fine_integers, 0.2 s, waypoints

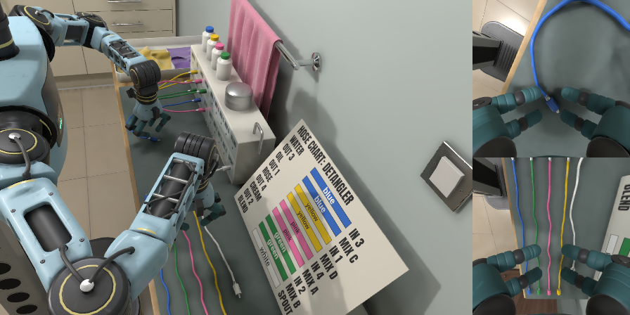R 362 -261 907, 0 0 -100, 100 0 0, 24, tips 19 -20 109, 19 20 109, -19 20 109, -19 -20 109. L 338 174 813, -1 2 -100, 88 48 0, 24, tips 19 20 109, 19 -20 109, -19 -20 109, -19 20 109. Base. Camera 224 -723 1590, 31 65 -69, 93 -34 10
36248,-26143,90703,22213,22191,1,2404,1855,-1998,10898,1857,2026,10933,-1857,2026,10891,-1857,-2028,10932,33825,17421,81271,-15938,-26881,-147,2359,1859,1998,10926,1857,-1981,10930,-1857,-1993,10899,-1857,2017,10936,0,0,0

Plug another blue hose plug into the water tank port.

36251,-26145,90700,22212,22190,-3,2402,1856,-2037,10897,1857,2083,10880,-1857,2063,10882,-1857,-2091,10856,33649,17371,81170,-14725,-27547,-132,2321,1858,2003,10920,1857,-1990,10920,-1857,-2002,10890,-1857,2093,10908,8,1,0
